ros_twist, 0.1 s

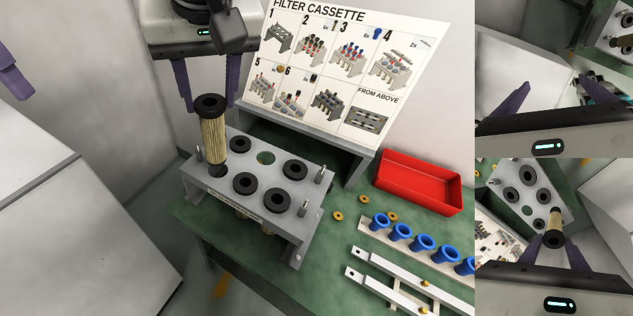R 468 70 370, 31 9 -95, -26 97 0, 58. L 400 389 428, 0 0 -100, 0 -100 0, 128. Base. Head 3 49. Camera 148 4 592, 65 4 -76, 5 -100 0

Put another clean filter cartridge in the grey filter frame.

right_twist: {linear: {x: -0.011, y: -0.006, z: -0.105}, angular: {x: 0.00, y: 0.00, z: 0.00}}
right_gripper: {position: 0.048}
left_twist: {linear: {x: 0.000, y: 0.000, z: 0.000}, angular: {x: 0.00, y: 0.00, z: 0.00}}
left_gripper: {position: 0.128}
cmd_vel: {linear: {x: 0.000, y: 0.000}, angular: {z: 0.00}}
head: {pan: 0.00, tilt: 0.00}
